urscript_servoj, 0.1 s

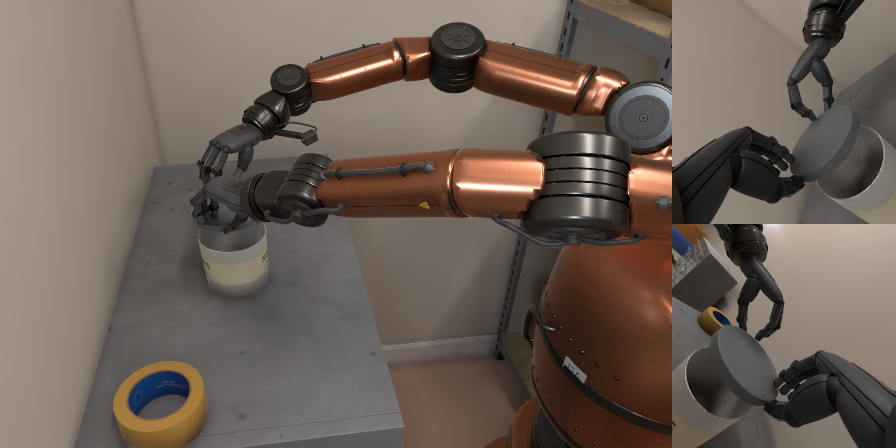R joints 38 66 51 53 -4 35 -74, 716 -243 155, 36 30 -88, 67 57 47, 17, tips 12 25 105, 18 54 106, 3 54 105, -10 54 102. L joints -5 72 28 54 -27 7 -24, 716 -131 160, 36 -31 -88, -65 59 -47, 17, tips 12 -24 105, 18 -54 105, 3 -54 105, -10 -55 102. Torso joints 180. Camera 636 587 617, -11 -83 -55, -99 14 -1
servoj([0.6577, 1.1546, 0.8822, 0.9179, -0.0682, 0.6154, -1.2916]) # right
rq_move(202) # right
set_thumb([0.012, 0.025, 0.105]) # right
set_index([0.018, 0.054, 0.106]) # right
set_middle([0.003, 0.054, 0.105]) # right
set_ring([-0.010, 0.054, 0.102]) # right
servoj([-0.0794, 1.2556, 0.4958, 0.9502, -0.4798, 0.1200, -0.4181]) # left
rq_move(202) # left
set_thumb([0.012, -0.024, 0.105]) # left
set_index([0.018, -0.054, 0.105]) # left
set_middle([0.003, -0.054, 0.105]) # left
set_ring([-0.010, -0.055, 0.102]) # left
set_torso([0.180])

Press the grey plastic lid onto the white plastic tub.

servoj([0.6561, 1.1542, 0.8839, 0.9231, -0.0662, 0.6130, -1.2897]) # right
rq_move(249) # right
set_thumb([0.018, 0.030, 0.104]) # right
servoj([-0.0833, 1.2573, 0.4950, 0.9488, -0.4784, 0.1183, -0.4156]) # left
rq_move(250) # left
set_thumb([0.017, -0.030, 0.104]) # left
set_index([0.018, -0.054, 0.106]) # left
set_ring([-0.010, -0.054, 0.102]) # left
